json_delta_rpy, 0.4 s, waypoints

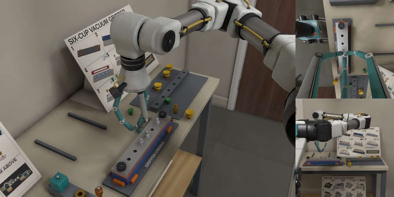R 475 -134 116, 0 0 -100, 84 -54 0, 12, tips 0 -12 199, 11 7 200, -11 6 199. Base. Camera 149 382 659, 39 -71 -59, -88 -47 -2

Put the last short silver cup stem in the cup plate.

{"arm": {"position": {"x": -5.5, "y": 63.0, "z": -31.3}, "rotation": {"roll": 0.5, "pitch": 0.3, "yaw": 1.6}, "grip": 0.00, "thumb": {"thumb_x": 0.0, "thumb_y": 8.2, "thumb_z": -2.8}, "index": {"index_x": -12.8, "index_y": -6.4, "index_z": -5.0}, "middle": {"middle_x": 12.6, "middle_y": -6.9, "middle_z": -5.1}}, "base": {"forward": 0.0, "left": -0.1, "turn_left": 0.0}}
